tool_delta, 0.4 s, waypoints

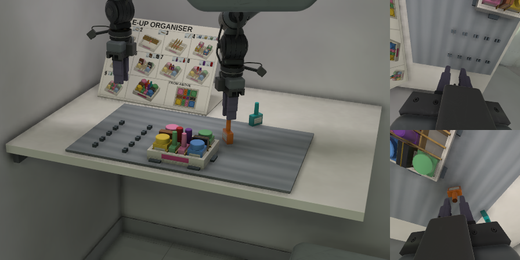R 122 667 1651, -1 100 0, -30 0 95, 24. L -208 595 1738, 0 100 -1, -32 -1 -95, 24. Base. Camera 767, 1 40 92, 100 -3 0

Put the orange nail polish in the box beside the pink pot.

R499499521 L500500500500500500501 B500500500
